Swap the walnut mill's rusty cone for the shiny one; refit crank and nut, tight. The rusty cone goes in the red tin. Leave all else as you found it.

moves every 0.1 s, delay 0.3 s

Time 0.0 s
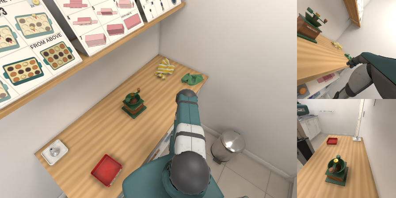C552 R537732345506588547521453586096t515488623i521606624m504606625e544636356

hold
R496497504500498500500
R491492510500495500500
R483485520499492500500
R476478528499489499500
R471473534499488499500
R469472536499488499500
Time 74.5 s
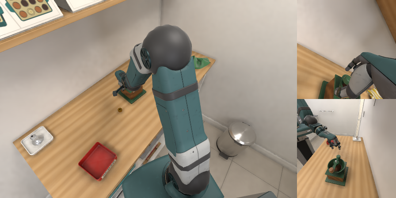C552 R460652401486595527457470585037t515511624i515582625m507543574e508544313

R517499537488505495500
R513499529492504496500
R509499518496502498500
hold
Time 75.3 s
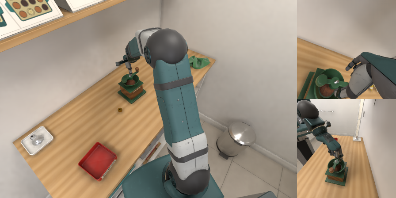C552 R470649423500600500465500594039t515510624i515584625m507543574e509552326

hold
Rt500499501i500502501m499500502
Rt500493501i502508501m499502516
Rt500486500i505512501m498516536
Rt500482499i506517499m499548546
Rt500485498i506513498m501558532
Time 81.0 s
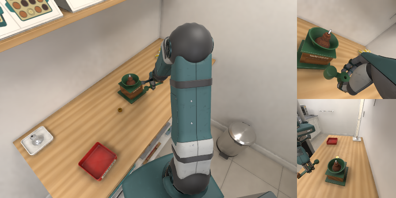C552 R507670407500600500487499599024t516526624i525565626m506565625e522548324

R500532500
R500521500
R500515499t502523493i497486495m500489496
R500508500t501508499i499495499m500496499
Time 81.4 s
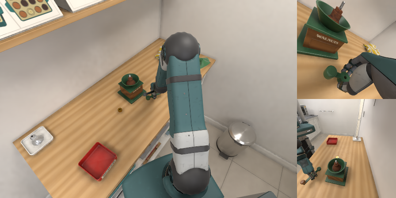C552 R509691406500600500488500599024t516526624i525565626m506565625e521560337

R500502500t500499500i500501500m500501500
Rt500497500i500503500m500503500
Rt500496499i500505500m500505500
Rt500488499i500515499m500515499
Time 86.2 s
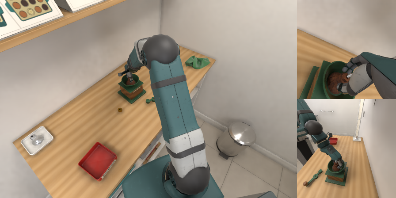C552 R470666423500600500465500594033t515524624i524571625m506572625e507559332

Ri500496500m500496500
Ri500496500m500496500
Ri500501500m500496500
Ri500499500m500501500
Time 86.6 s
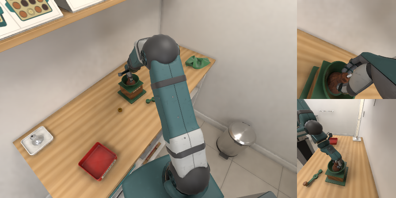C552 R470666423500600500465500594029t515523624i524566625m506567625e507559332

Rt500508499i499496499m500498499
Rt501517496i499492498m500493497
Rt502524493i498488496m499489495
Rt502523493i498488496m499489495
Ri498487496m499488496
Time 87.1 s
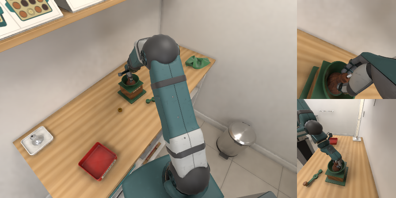C552 R470666423500600500465500594025t515525624i524564625m506565625e507559332

Rt501515496i499491497m500492497
hold
R501500500m500493497
Rt501516496i499491498
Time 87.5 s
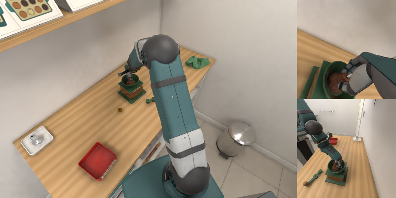C552 R470666423500600500465500594022t515526624i524563625m506563625e507559332

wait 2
R500494500
R500485500
R500476500i498491497m500492497
R500470499
R500470500t501518495i498490497m500491497
R500470500t501521494i498489496m500490496
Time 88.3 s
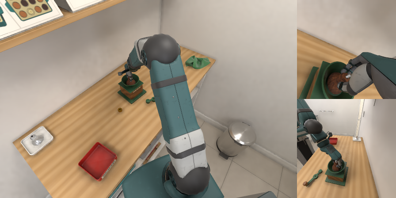C552 R470664423500600500465500594022t515526624i524563625m506563625e507557331

R501471500t502523493i498488496m500489496
R501471499t502524492
R498474491
R493478479500498500500
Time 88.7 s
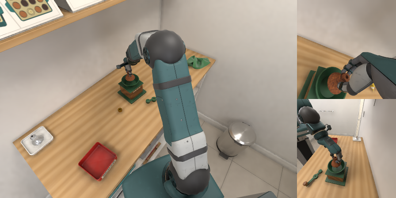C552 R470652423500600501465500594022t515526624i524563625m506563625e509553327

R489487464504496501500
R486496452509494504500
R486505448514494506500
R487509450516493507500
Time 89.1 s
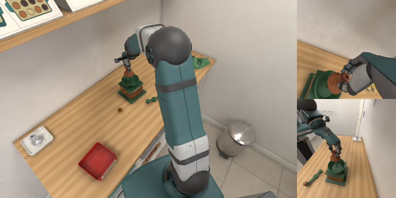C552 R469642419500600500464500593021t515527624i524563625m506563625e511548320

R487512451516493508500
R486514451515493508500
R484514448511492507500
R483514447507491505500
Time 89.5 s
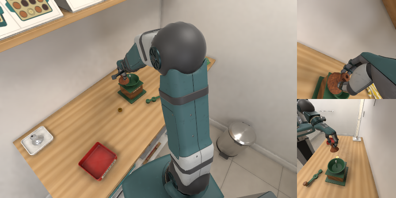C552 R463642401492598518457480588021t515527624i524563625m506563625e513540307

R483514450500491501500
R484513454494491497500
R483511456490491493500
R483511455488490491500
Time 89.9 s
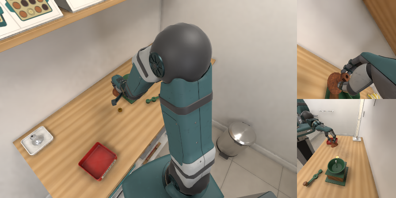C552 R457648380480592533451461578021t515527624i524563625m506563625e512538301

R482512453487489490500
R481513451488488490500t502523493i497487496m500488495
R480513448489487490500
R480513447490487490500
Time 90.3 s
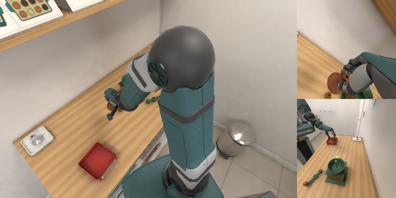C552 R452653362484597520438474574021t515527624i525563625m506563625e511536295

R480513446493486492500
R480514445496485495500
R481514444498485498500
R481514444499485500500
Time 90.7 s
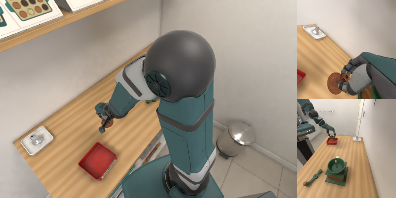C552 R445659341496600504424494565021t515526624i524562626m507563625e510536291

R482517446499485500500
R483521450499486500500
R487524463499490500500
R492525479499495500500
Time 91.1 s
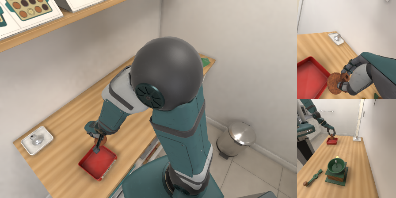C552 R439665320500600501412499547021t515526624i524562626m507563625e505536287

R496518491499498500500
hold
hold
hold
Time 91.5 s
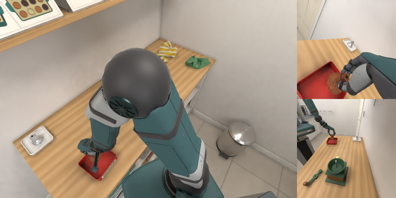C552 R434674306500600501406500534021t515526624i524562626m507563625e494540287

R500510500
R500520500
R500526500
R499525500
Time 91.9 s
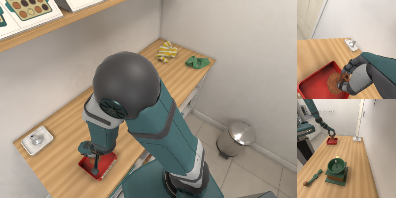C552 R434676305500600500406500534021t515526624i524562626m507563625e491541288

R500521500
R500516500t502518495i498490497m499492497
Rt501506499i499497499m500497499
R501501500t500499500i500501500m500501500
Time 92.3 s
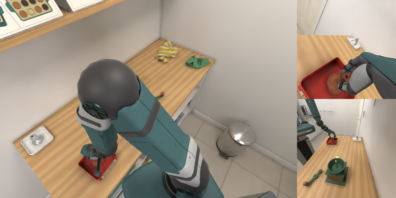C552 R434686305500600500406500534021t515526624i524562626m507563625e482548291

Rt500497500i500503500m501503500
Rt500496500i500505500m500505500
Rt500488500i500515500m500514500
Rt500491500
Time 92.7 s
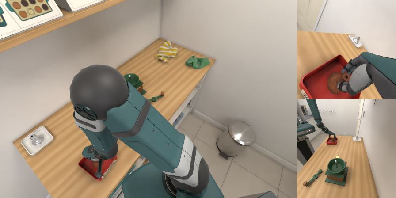C552 R434690305500600500406500534024t516525624i524563626m507564625e478551292

Rt500496500i500508500m500507500
Rt500501500i500501500
R500493500t500501500i500500499m499500500
R500482500t500499500i500501500m499501500
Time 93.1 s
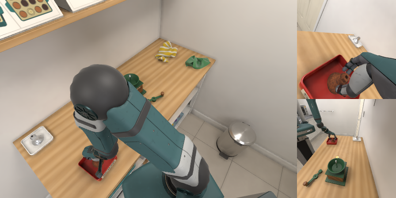C552 R434690305500600500406500534046t515515624i524576626m507576625e478551292

R498468501t500498500i500502500m500502500
R496457501m500502500
R488456504501500504500t500498500i500502500m500503500
R479463506503500509500m500502500
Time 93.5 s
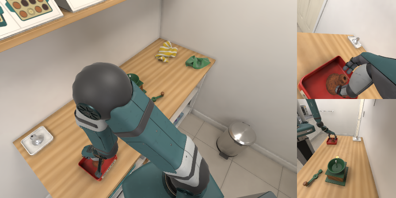C552 R434687305500600500406500534048t515516624i524578625m506578625e481548291

R473476508505500513500
R472488508506500516500t500499500
R473497508506500517500
R474501508506500516500
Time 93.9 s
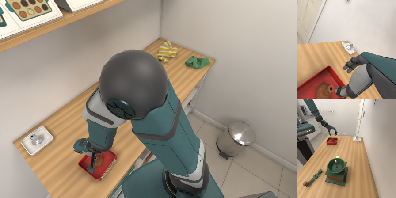C552 R428670306494600502406494534052t515513624i524581626m506581625e495540286

R467502510505499513500
R458502512504499511500
R450502515502500508500
R448502516501500505500
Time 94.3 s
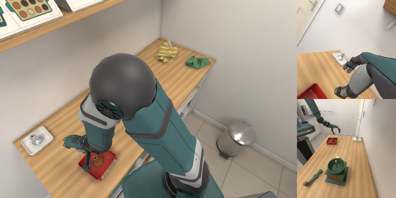C552 R417667310472596510410471532053t515513624i524581626m506581625e488543288

R447501516
R447501516501499502500
R446501516
R446501516
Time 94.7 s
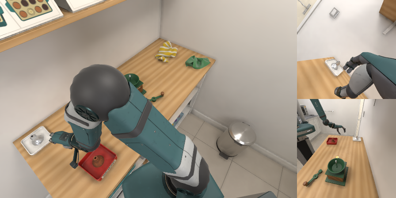C552 R400668315462592513414460530053t515513624i524581626m506581625e478551292

R446500516498500495500
R446500517496500489500
R448499516495500485500
R452500515495500483500
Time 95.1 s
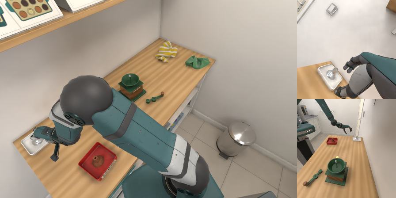C552 R375668322460591513414458529053t515513624i524581626m506581625e469560294

R456505513494500482500
R460512512494500483500
R471518509496500487500
R484522505497500491500
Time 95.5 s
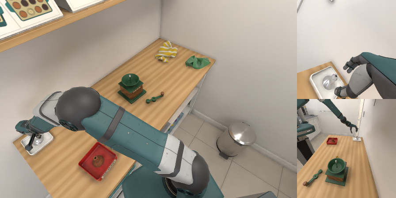C552 R354669329478597507408477531054t515513624i524581626m506581625e460571297

R495517502499500495500
hold
R500501500
hold
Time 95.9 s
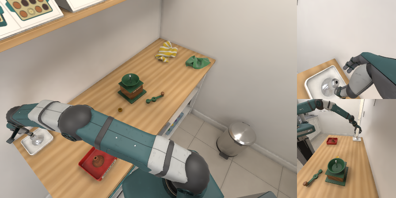C552 R343676332498600500405498532054t515513624i524581626m506581625e451593300

R500500500500500500500t500502500i500499500m500499500
R500505500t500504500i500498500m500498500
R500513501t500513499i499494499m500494499
R500520502t500501500i500499500m500499500
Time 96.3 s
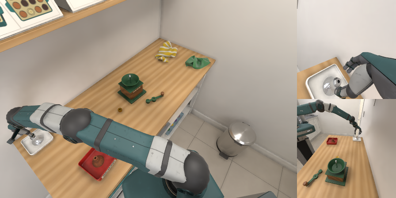C552 R342678332500600500405500532053t515513624i524581626m506581625e450596300

R500521502t500508499i499494499m500495499
R501521501t500499500i500499500m500499500
R500517500t501510498i500495499m500495499
R500512500t500496501i500501501m500500501
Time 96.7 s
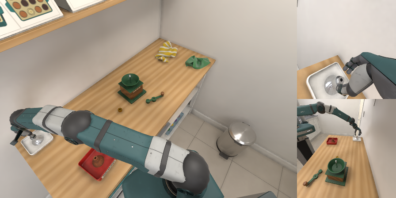C552 R342684333500600500405500532043t515519624i524577625m506578625e449599301

hold
Rt499494501
Rt500501500i500498500m500499500
Rt500506500i500494500m500494500
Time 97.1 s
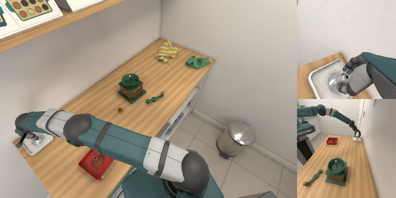C552 R342690333500600500405500532037t516522624i523575625m506575625e449604301

Ri500493500
Rt500505500i500494500m500494500
Rt500504500i500493500m500494500
Rt500504500i500493500m500494500
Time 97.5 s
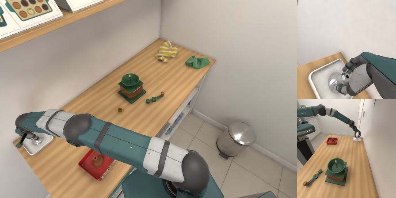C552 R342690333500600500405500532037t515521624i523573626m506573626e448604301

Rt500504500i500493500m500499500
Rt500505499i500496499m500497499
Rt501516495i499493497m500492496
Rt502524492i498489496m499488495
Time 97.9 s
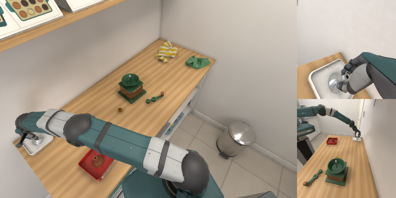C552 R342690333500600500405500532025t515526625i524564626m506566626e448604301

Rt501519494i499491497m500491496
Rm500491497
hold
Rt502519494i498490497
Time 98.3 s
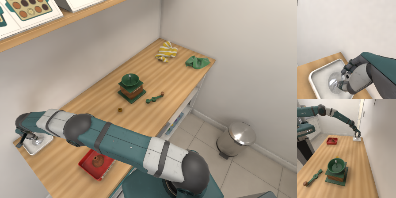C552 R342690333500600500405500532022t515528624i524563626m506565625e448604301

R501493501m499490496
R503484502t502520494
R511476508501502503500t502521493i498489496m500489496
R524473516502504507500t502523492i498488496
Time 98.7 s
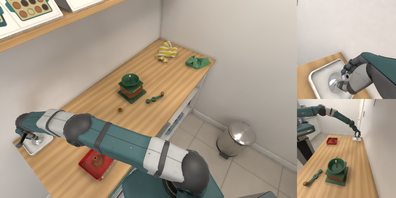C552 R342690333500600500405500532022t515528624i524563626m507566625e448604301

R534476522504505511500t503525491i498487495m500488495
R538482524505505514500
R538487523506505515500
R537490523507505516500
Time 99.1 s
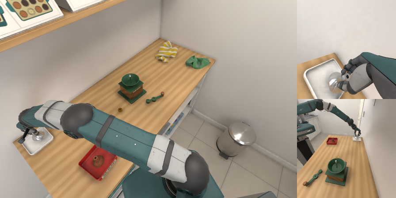C552 R347682336495600502406495534021t515528624i524563625m507565625e452592302

R538489524507506515500
R541488526507507514500
R543487529506507511500
R544486531503508505500
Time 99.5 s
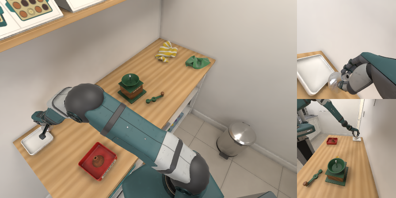C552 R363676347472595513414469540021t515528624i525563625m507566625e461575305

R543485532501508501500
R543485532500508499500
R544485532500509499500
R544484532500509499500
